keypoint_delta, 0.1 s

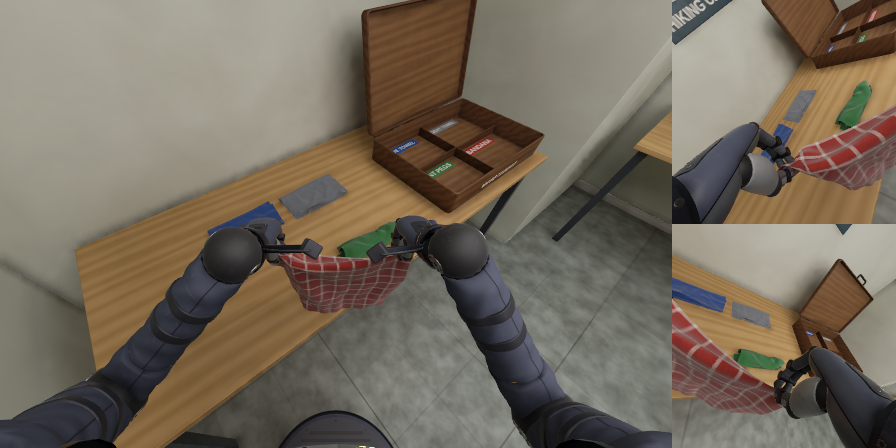R 137 487 328, -1 100 9, -8 -9 99, 0, tips 16 43 123, 23 55 125, 6 54 124, -10 43 56, -22 42 51. L -125 487 323, 0 100 9, 5 9 -100, 0, tips 14 -40 123, 23 -55 125, 7 -54 124, -11 -43 56, -22 -42 51. Base. Head 0 50. Camera 811, 0 77 64, 100 0 0

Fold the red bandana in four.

R499501501501499500501499500t501508497i499496499m500497499r500500500l501500500 L500500501499501501499501501t502492497i499505498m500504498r500500500l500500500 B500500560 E500501
